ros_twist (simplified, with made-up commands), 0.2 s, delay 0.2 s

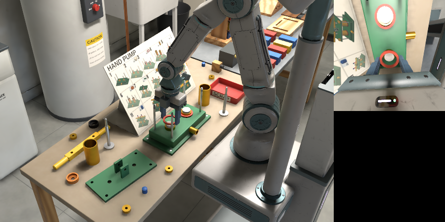R 374 72 93, 0 -1 -100, -100 -4 0, 53. Base. Camera -292 920 965, 49 -62 -61, -78 -63 0

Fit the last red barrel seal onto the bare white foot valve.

twist: {linear: {x: 0.001, y: -0.001, z: -0.034}, angular: {x: 0.00, y: 0.00, z: 0.00}}
gripper: {position: 0.051}
cmd_vel: {linear: {x: 0.000, y: 0.000}, angular: {z: 0.00}}
